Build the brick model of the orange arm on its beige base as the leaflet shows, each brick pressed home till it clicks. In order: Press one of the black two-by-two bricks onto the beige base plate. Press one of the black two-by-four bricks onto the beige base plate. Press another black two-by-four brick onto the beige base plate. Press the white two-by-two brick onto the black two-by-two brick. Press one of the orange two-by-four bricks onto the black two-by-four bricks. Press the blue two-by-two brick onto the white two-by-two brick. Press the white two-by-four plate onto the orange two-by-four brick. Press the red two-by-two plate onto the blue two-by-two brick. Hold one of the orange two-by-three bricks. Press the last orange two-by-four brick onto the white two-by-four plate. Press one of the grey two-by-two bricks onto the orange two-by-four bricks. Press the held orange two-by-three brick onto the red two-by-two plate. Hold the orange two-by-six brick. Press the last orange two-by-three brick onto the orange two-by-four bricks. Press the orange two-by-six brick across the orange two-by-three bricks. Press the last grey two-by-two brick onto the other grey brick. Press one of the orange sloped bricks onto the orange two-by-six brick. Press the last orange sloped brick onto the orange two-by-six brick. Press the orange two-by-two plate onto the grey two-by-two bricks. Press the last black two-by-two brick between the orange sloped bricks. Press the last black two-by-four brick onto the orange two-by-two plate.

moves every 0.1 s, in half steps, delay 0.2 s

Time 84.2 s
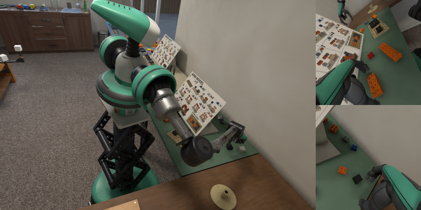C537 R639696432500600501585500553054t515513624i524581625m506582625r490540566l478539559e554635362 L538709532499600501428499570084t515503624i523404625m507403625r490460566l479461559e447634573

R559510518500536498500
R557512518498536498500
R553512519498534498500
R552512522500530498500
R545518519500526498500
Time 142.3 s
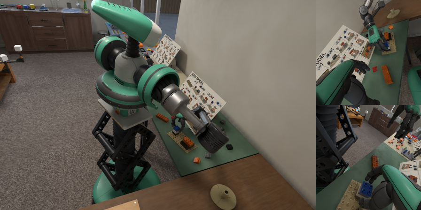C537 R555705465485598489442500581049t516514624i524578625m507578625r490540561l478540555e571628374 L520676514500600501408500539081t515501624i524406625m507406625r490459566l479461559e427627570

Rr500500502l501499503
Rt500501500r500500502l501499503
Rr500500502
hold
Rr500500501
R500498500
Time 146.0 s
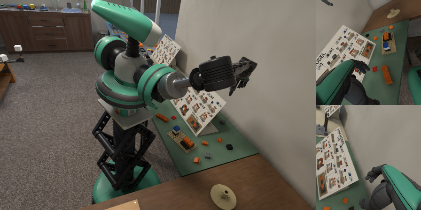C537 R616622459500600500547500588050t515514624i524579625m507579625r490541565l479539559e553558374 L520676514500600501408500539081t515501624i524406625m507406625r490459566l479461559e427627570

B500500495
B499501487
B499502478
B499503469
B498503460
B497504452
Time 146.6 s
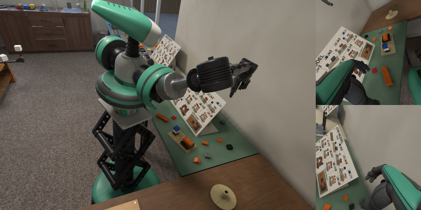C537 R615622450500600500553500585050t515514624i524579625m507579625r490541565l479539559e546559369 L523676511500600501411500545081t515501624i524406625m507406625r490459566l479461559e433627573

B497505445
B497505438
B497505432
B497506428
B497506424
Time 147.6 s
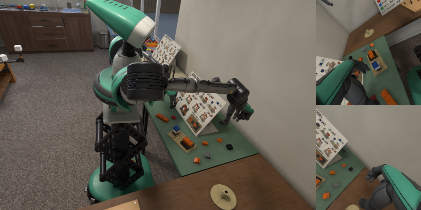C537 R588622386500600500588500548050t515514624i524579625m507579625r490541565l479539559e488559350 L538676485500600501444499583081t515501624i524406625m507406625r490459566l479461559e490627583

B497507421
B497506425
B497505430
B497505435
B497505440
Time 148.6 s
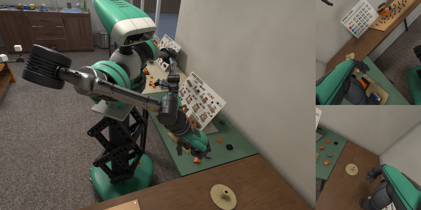C537 R539622347500600500600500503050t515514624i524579625m507579625r490541565l479539559e432559360 L539676458500600500488500599081t515501624i524406625m507406625r490459566l479461559e541627566

B500501490
hold
hold
hold
hold
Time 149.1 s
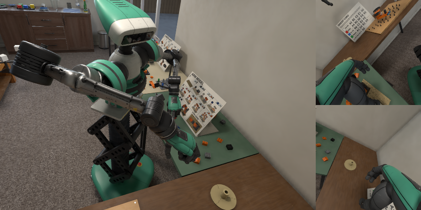C537 R533622344500600500600500498050t515514624i524579625m507579625r490541565l479539559e428559362 L538676455501600501493499600081t515501624i524406625m507406625r490459566l479461559e545627563

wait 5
B497501500
B487505499
B477509499
B473510500
B478508500
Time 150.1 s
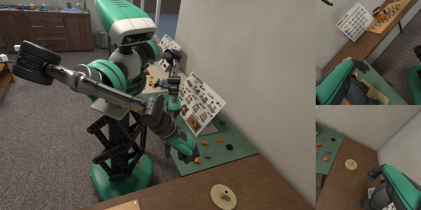C537 R530623347499600501600501498050t515514624i524579625m507579625r490541566l479539559e424559366 L535676458500600501493499600081t515501624i524406625m507406625r490459566l479461559e541627567

hold
hold
hold
hold
hold
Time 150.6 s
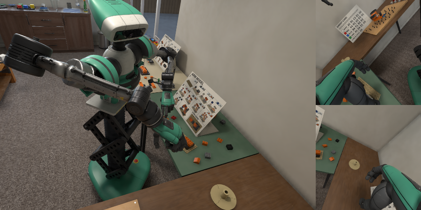C537 R526623351499600501600501498050t515514624i524579625m507579625r490541566l479539559e419559370 L531676462500600501493499600081t515501624i524406625m507406625r490459566l479461559e537627571

hold
hold
hold
hold
hold
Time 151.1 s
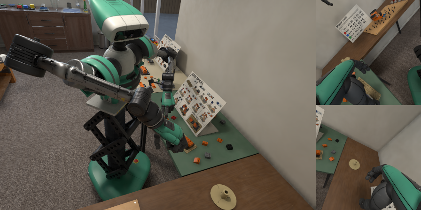C537 R524622352500600500600500498050t515514624i524579625m507579625r490541566l479539559e419559370 L530676463501600500493500600081t515501624i524406625m507406625r490459566l479461559e537627571

hold
hold
hold
hold
hold
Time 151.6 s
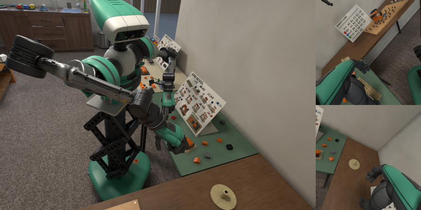C537 R524622352500600500600500498050t515514624i524579625m507579625r490541565l479539559e420559370 L530676463500600500493500600081t515501624i524406625m507406625r490459566l479461559e537627571

hold
Lt500501500i498498500m499507499
Lt500505500i496494500m498530490
Lt500509500i493491499m499543472
Lt501509499i494492498m500538457
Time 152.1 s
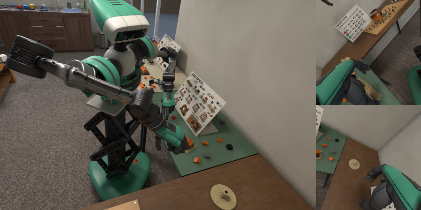C537 R524622352500600500600500498050t515514624i524579625m507579625r490541566l479539559e420559370 L530676462500600501493500600078t515503624i522403625m506418622r490459566l479461559e537627571

Lm503520466
Li498498499m501506483
Lt500501500m500502493
Lm500500495
Lm500500496
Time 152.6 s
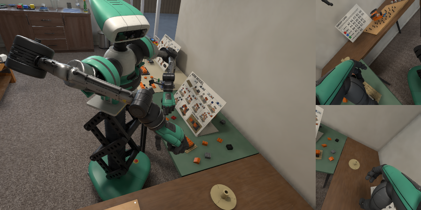C537 R524622352500600500600500498050t515514624i524579625m507579625r490541566l479539559e420559370 L530676462500600500493500600072t515512623i515394623m506456578r490459566l479461559e537627571

hold
Li500502501
L508502507500498500500t500495501i500513502
L519506514500494500500t500489501i500518498
L532510524500490500500t500488501
L544514534500488500500t500489499i500510489
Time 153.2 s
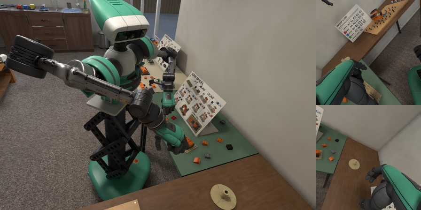C537 R524622352500600500600500498050t515514624i524579625m507579625r490541566l479539559e420559370 L532677464500600501491500600060t515506624i515408625m506456574r490459566l479461559e536626572

L561520544500484500500t500490494i501511485
L575526553500480500500t500488486i501509488
L575526562500478500500t500489484i500503494
L566522568500476500500t500492490i499498499
L551516575500476498500t500496499i501505498m500500499r500500499l500500499
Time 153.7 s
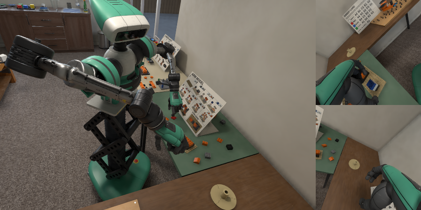C537 R524622352500600500600500498050t515514624i524579625m507579625r490541566l479539559e420559370 L548682476500600501475499597032t516486612i516423608m506456574r490459566l479461559e528618582

L536514584500478498500t500500498i500502499m500501500r500501500l500500501
L522508593500478500500t500499498m500501500l500500501
L514500601500476500500t501493496i501504499m500500498r500500498l500500499
L508496605500476500500t500501500i500500501m500499500r500499500l500501500
L508500605500476500500t500501500i500498501r500500501
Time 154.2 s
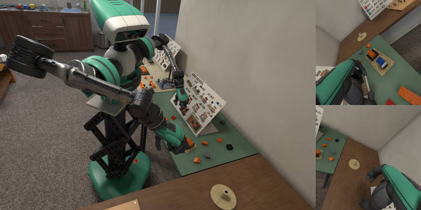C537 R524622352500600500600500498050t515514624i524579625m507579625r490541566l479539559e420559370 L557685497500600500456500590027t516482607i516425607m506457574r490460566l479461560e513603592

L506502603500478500500m500500501l500500501e435440512
L504500605500480502500
L502496606500480500500
L498496603502482500500
L494492604502484502500e428478499
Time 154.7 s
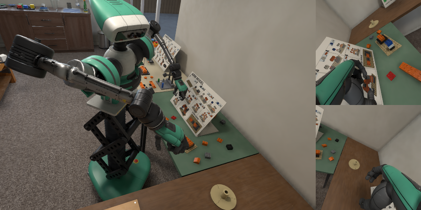C537 R524622352500600500600500498050t515514624i524579625m507579625r490541566l479539559e420558370 L559685529501600500437501578027t516482607i516424608m506456574r490460566l478461560e496585594

L488488607500484502500
L486488605500486500500
L486490605500486500500
L487496603500486500500
L493500600500486500500
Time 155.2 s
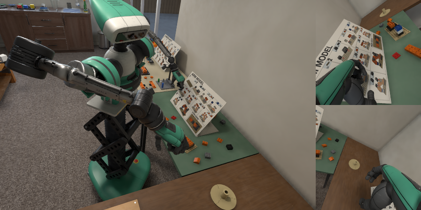C537 R524622352500600500600500498050t515514624i524579625m507579625r490541566l479539559e419559370 L557682555501600500427500568027t516482607i516424608m506456574r490460566l478461560e474585594

L502502594500488502500
L515504587500490502500
L533508577502492502500
L553516564502494500500
L571522552
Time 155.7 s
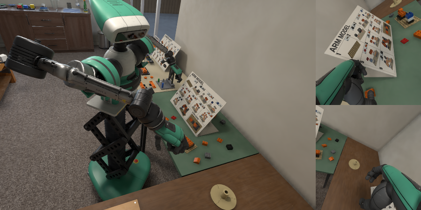C537 R524622352500600500600500498050t515514624i524579625m507579625r490541566l479539559e420559370 L559683582500600500419500559027t516482607i516424608m506456574r490460566l478461560e469593595

L585524543
L592526536
L588530528
L583528523
L578526518502498500500
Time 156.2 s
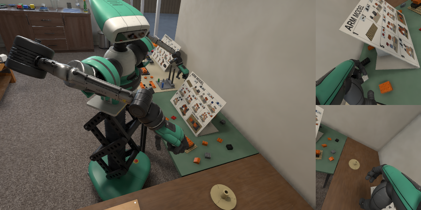C537 R524622352500600500600500498050t515514624i524579625m507579625r490541565l479539559e420559370 L578689593500600500419500558027t516482607i516424608m506456574r490460566l478461560e490603597

L575526508
L574530501
L565532496
L554534493
L541532493
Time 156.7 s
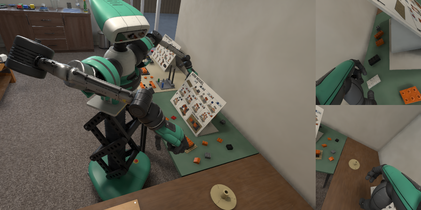C537 R524622352500600500600500498050t515514624i524579625m507579625r490541566l479539559e419559370 L599697596500600500418500558027t516482607i516424608m506456574r490460566l478461560e513608592

L532528497
L522524499
L512518497
L504512499
hold
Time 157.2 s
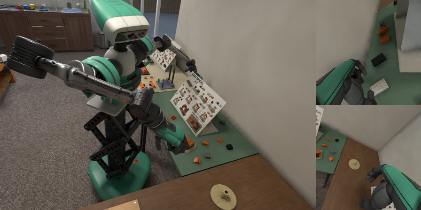C537 R524622352500600500600500498050t515514624i524579625m507579625r490541566l479539559e420559370 L608705595500600500418500557027t516482607i516424608m506456574r490460566l478461560e524612585

hold
hold
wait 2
L500500500
L500506500
L498516498
